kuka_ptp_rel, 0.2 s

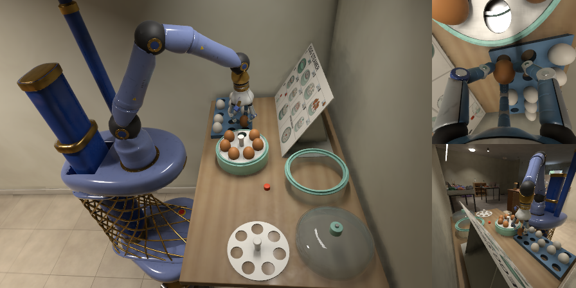R joints -12 27 19 103 -11 52 -107, 468 202 78, 0 0 -100, -79 61 0, 36, tips 0 -26 146, 24 13 146, -22 13 146. Torso joints 455. Base. Camera 582 -702 780, -20 71 -67, 98 15 -13

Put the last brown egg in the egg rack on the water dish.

PTP_REL {A1 0.54, A2 -2.37, A3 0.76, A4 -1.76, A5 0.99, A6 4.02, A7 -0.68}
GRIP(21.7)
